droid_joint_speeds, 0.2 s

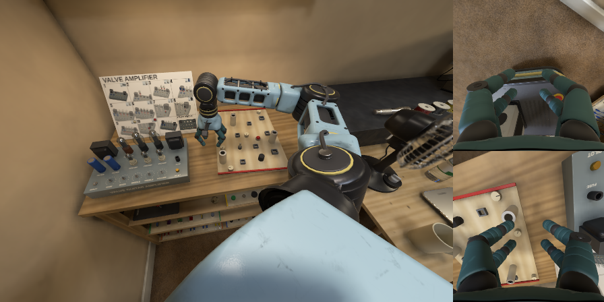R joints 67 72 -66 112 84 -94 1, 436 -327 958, 2 0 -100, 80 61 1, 43, tips 18 -29 131, 19 30 131, -19 29 131, -19 -29 131. L joints -1 30 -87 42 -152 13 50, 50 316 418, -10 0 -99, 98 -17 -10, 40, tips 19 28 131, 19 -28 131, -19 -28 131, -19 27 131. Torso joints 703. Base. Head -47 50. Camera 104 -57 1398, 44 -47 -77, -73 -68 0

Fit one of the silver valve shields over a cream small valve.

[-0.18, 0.31, -0.04, 0.14, -0.03, 0.24, -0.74, 0.62, 0.000, 0.000, 0.000, 0.000, 0.000, 0.000, 0.000, 0.000, 0.000, 0.000, 0.000, 0.000, 0.00, 0.00, 0.00, 0.00, 0.00, 0.00, 0.00, 0.64, 0.000, 0.000, 0.000, 0.000, 0.000, 0.000, 0.000, 0.000, 0.000, 0.000, 0.000, 0.000, 0.000, 0.000, 0.000, 0.00, 0.00, 0.00]
